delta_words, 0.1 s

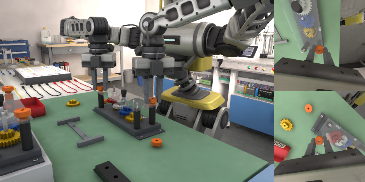R -131 189 766, 0 100 0, 99 0 -13, 26. L 45 188 618, 0 100 0, 97 0 22, 26. Base. Camera 285, 0 26 97, 100 0 0

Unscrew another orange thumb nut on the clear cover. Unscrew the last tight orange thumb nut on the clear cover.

R up 1 away 1 ccw 26 open 15 L right 1 near 1 ccw 25 open 15 B500500500
